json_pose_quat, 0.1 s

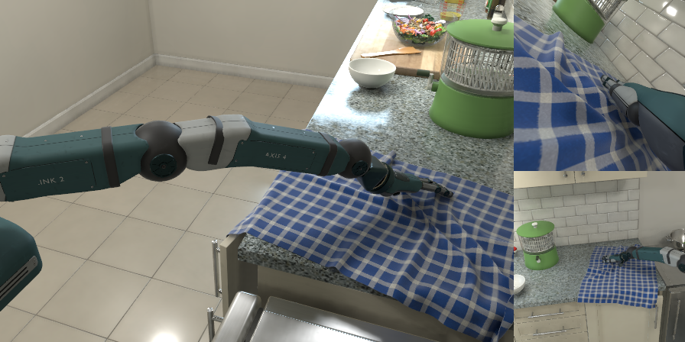R 568 -675 879, 13 -17 -98, 57 -79 21, 30, tips 56 104 74, 26 144 96, 5 153 102. Camera -310 -640 1523, 79 27 -55, 33 -94 1
{"arm": {"position": [0.568, -0.675, 0.879], "rotation": [0.102, 0.946, 0.305, 0.034], "gripper": 0.030, "thumb": [0.056, 0.104, 0.074], "index": [0.026, 0.144, 0.096], "middle": [0.005, 0.153, 0.102]}}

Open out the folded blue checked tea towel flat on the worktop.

{"arm": {"position": [0.569, -0.675, 0.879], "rotation": [0.102, 0.946, 0.306, 0.035], "gripper": 0.029, "thumb": [0.055, 0.104, 0.075], "index": [0.026, 0.143, 0.097], "middle": [0.005, 0.153, 0.103]}}
